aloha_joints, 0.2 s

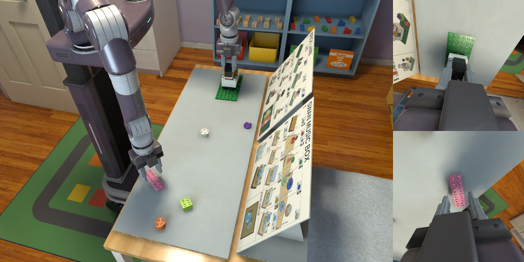R joints 42 50 47 80 3 3 -7, 301 -410 57, 1 0 -100, -62 -79 0, 46. L joints -9 57 9 99 -1 15 -78, 449 127 140, 0 1 -100, -100 -5 0, 31. Torso joints 831. Base. Camera 674 -967 873, -24 67 -70, 96 28 -6
[-0.154, 1.000, 0.160, 1.726, -0.013, 0.258, -1.357, 0.33, 0.740, 0.867, 0.818, 1.400, 0.058, 0.049, -0.130, 0.49, 0.831, 0.000, 0.000, 0.000]

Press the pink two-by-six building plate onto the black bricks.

[-0.152, 1.027, 0.165, 1.709, -0.002, 0.245, -1.369, 0.00, 0.736, 0.867, 0.812, 1.406, 0.042, 0.051, -0.111, 0.49, 0.829, 0.000, 0.000, 0.000]
